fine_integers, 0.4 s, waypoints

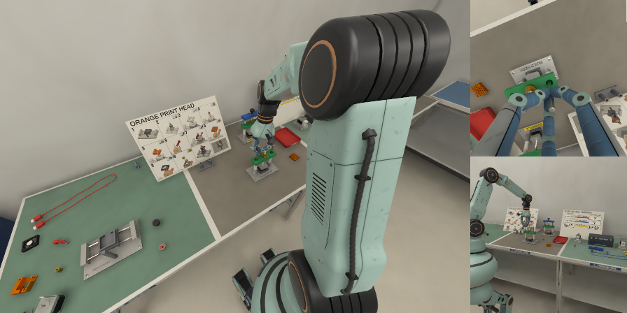R 394 -163 162, -6 8 -99, 77 64 1, 2, tips 0 -6 147, 9 6 147, -9 6 146. Base. Head -31 48. Camera 42 169 652, 57 -34 -74, -52 -86 0
39404,-16308,16207,-12943,-27632,-772,226,0,-619,14698,920,596,14741,-854,564,14591,0,0,0,-5415,8383

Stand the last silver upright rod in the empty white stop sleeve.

39376,-16285,15706,-12939,-27638,-767,0,100,140,14350,-858,-322,13645,465,151,13876,-14,9,1,-5418,8383
